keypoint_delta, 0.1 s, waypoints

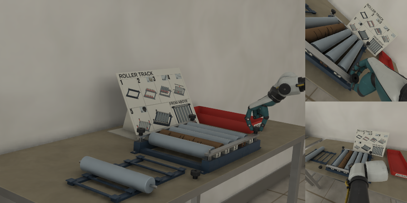R 437 438 1792, 0 100 0, -83 0 56, 20, tips 12 28 124, 30 60 125, 6 65 125, -10 43 56, -22 41 51. Base. Camera 532, 1 19 98, 100 -5 0

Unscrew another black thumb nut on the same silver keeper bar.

R500496500492500513508500486t511539481i490478489m499479490r500500500l500500500 B500500500
